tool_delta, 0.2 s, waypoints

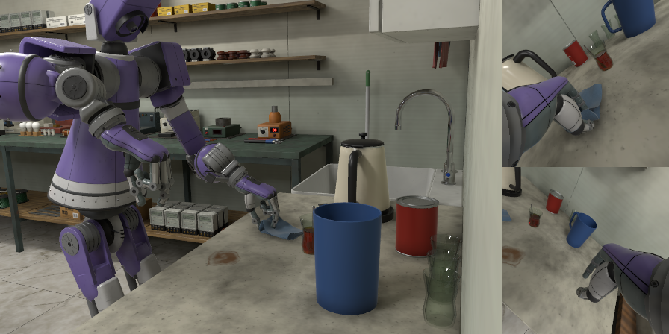R -185 210 789, 0 100 0, 97 0 -22, 11, tips 15 28 124, 15 65 125, 7 43 74, -10 40 66. L 28 395 1179, 17 98 -6, -92 19 34, 11, tips 15 -28 124, 15 -65 125, 6 -43 72, -10 -41 64. Camera 415, -1 20 98, 100 4 0

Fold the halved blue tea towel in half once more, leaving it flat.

R500500500t500500500i499500500m500500500r500500500 L500503499488500500515t500510500i499490500m500500502r500500501
